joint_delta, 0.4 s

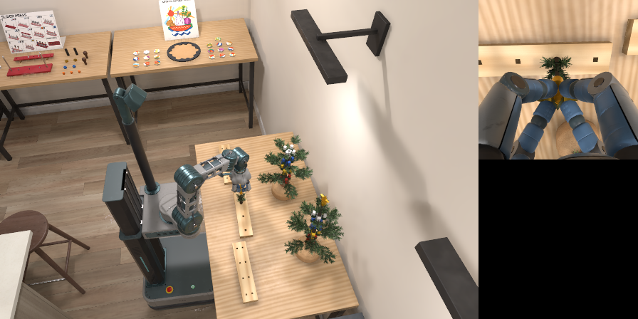R joints 58 -92 2 110 0 67 -11, 423 41 171, 2 1 -100, 71 70 2, 12, tips 0 -14 157, 15 0 157, 0 16 157, -17 0 156. Torso joints 594. Base. Camera 303 -984 1665, 7 63 -77, 99 -12 -1

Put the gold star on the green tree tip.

R500498507509500484501488t500506497i489500495m500488493r512500494 B500500500
